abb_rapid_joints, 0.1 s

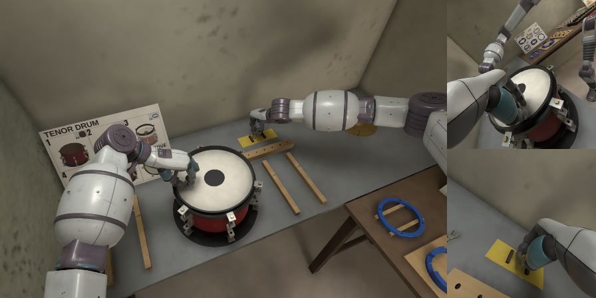R joints 89 63 -83 89 42 -55 65, 806 -486 47, 2 -3 -100, 93 -37 3, 0, tips 21 52 153, 30 65 155, 6 63 154. L joints 96 26 -71 73 117 -84 -76, 735 -16 205, -8 -15 -99, 50 85 -17, 6, tips 21 -45 153, 30 -71 155, 6 -72 154. Torso joints 479. Base. Camera 323 218 877, 47 -47 -75, -71 -70 0
T_ROB_R: MoveAbsJ [88.5,62.5,-82.6,89.2,42.1,-54.5,65.2], vmax, fine, tool0;
T_ROB_R: g_MoveTo 0.0;
T_ROB_R: Set_thumb [20.7,51.9,153.0];
T_ROB_R: Set_index [29.8,65.2,154.9];
T_ROB_R: Set_middle [6.1,63.5,153.9];
T_ROB_L: MoveAbsJ [96.2,25.5,-70.9,73.4,117.2,-84.2,-76.1], vmax, fine, tool0;
T_ROB_L: g_MoveTo 6.5;
T_ROB_L: Set_thumb [21.3,-44.5,153.1];
T_ROB_L: Set_index [29.8,-71.2,154.5];
T_ROB_L: Set_middle [5.9,-71.6,154.2];
Set_torso [478.6];
Set_base [0.0,0.0,0.0];

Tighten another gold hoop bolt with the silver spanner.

T_ROB_R: MoveAbsJ [87.6,61.9,-82.6,88.3,40.6,-53.9,66.2], vmax, fine, tool0;
T_ROB_R: Set_thumb [21.7,57.4,151.5];
T_ROB_R: Set_index [29.8,59.7,153.4];
T_ROB_R: Set_middle [6.3,62.6,153.5];
T_ROB_L: MoveAbsJ [95.9,25.6,-70.9,73.2,117.3,-84.1,-76.3], vmax, fine, tool0;
T_ROB_L: g_MoveTo 12.9;
T_ROB_L: Set_thumb [22.7,-38.1,154.7];
T_ROB_L: Set_index [29.8,-70.8,154.8];
T_ROB_L: Set_middle [5.9,-71.7,154.3];
Set_base [-0.2,-0.1,0.0];
